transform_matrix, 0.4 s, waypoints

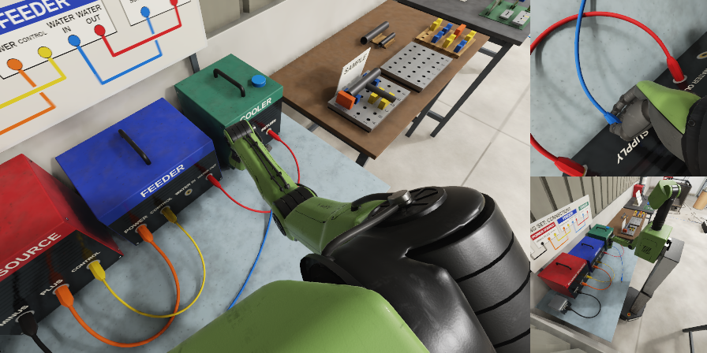R 591 -292 75, 46 -64 -62, -12 65 -75, 10, tips 17 34 124, 26 59 126, 5 59 124, -10 43 56. Base. Head -33 58. Camera 104 -38 800, 45 -29 -85, -55 -84 0
matrix: -0.881 -0.124 0.457 0.591 -0.421 0.647 -0.635 -0.292 -0.217 -0.752 -0.623 0.075; gripper: 0.010; thumb: 0.017 0.034 0.124; index: 0.026 0.059 0.126; middle: 0.005 0.059 0.124; ring: -0.010 0.043 0.056
base: 0.000 0.000 0.000
head: -0.577 1.013

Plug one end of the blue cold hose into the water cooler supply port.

matrix: -0.877 -0.113 0.467 0.601 -0.420 0.651 -0.632 -0.291 -0.232 -0.750 -0.619 0.078; gripper: 0.000; thumb: 0.021 0.069 0.107; index: 0.019 0.035 0.114; middle: 0.005 0.045 0.117
